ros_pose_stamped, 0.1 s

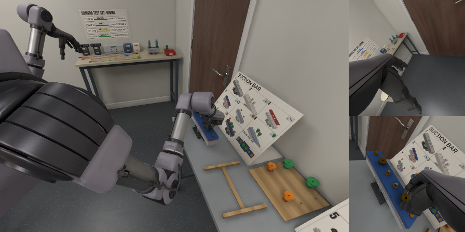R 551 -365 105, 0 2 -100, 91 -42 -1, 18, tips 14 30 124, 22 63 125, 5 62 124, -12 41 58, -27 38 53. L 592 426 346, 0 0 -100, -100 0 0, 96, tips 15 12 123, 26 -105 124, 5 -106 125, -16 -106 122, -40 -102 103. Base. Camera -51 -409 623, 74 27 -62, 35 -94 1
right_pose: {position: {x: 0.5511, y: -0.3646, z: 0.1051}, orientation: {x: -0.842, y: -0.540, z: -0.004, w: 0.007}}
right_gripper: {position: 0.0180}
right_thumb: {thumb_x: 0.0142, thumb_y: 0.0295, thumb_z: 0.1239}
right_index: {index_x: 0.0219, index_y: 0.0632, index_z: 0.1255}
right_middle: {middle_x: 0.0050, middle_y: 0.0617, middle_z: 0.1241}
right_ring: {ring_x: -0.0116, ring_y: 0.0413, ring_z: 0.0582}
right_little: {little_x: -0.0273, little_y: 0.0382, little_z: 0.0535}
left_pose: {position: {x: 0.5921, y: 0.4259, z: 0.3461}, orientation: {x: -0.707, y: 0.707, z: 0.000, w: 0.000}}
left_gripper: {position: 0.0960}
left_thumb: {thumb_x: 0.0150, thumb_y: 0.0120, thumb_z: 0.1231}
left_index: {index_x: 0.0259, index_y: -0.1054, index_z: 0.1244}
left_middle: {middle_x: 0.0050, middle_y: -0.1062, middle_z: 0.1253}
left_ring: {ring_x: -0.0161, ring_y: -0.1063, ring_z: 0.1217}
left_little: {little_x: -0.0397, little_y: -0.1020, little_z: 0.1032}
base: {forward: 0.0000, left: 0.0000, turn_left: 0.000}

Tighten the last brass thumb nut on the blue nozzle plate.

right_pose: {position: {x: 0.5524, y: -0.3654, z: 0.1050}, orientation: {x: -0.947, y: -0.320, z: 0.002, w: 0.001}}
right_gripper: {position: 0.0034}
right_thumb: {thumb_x: 0.0174, thumb_y: 0.0429, thumb_z: 0.1199}
right_index: {index_x: 0.0209, index_y: 0.0537, index_z: 0.1224}
right_middle: {middle_x: 0.0050, middle_y: 0.0582, middle_z: 0.1226}
right_ring: {ring_x: -0.0115, ring_y: 0.0419, ring_z: 0.0564}
right_little: {little_x: -0.0272, little_y: 0.0388, little_z: 0.0521}
left_pose: {position: {x: 0.5925, y: 0.4252, z: 0.3460}, orientation: {x: -0.707, y: 0.707, z: 0.000, w: 0.000}}
base: {forward: 0.0001, left: 0.0000, turn_left: 0.000}
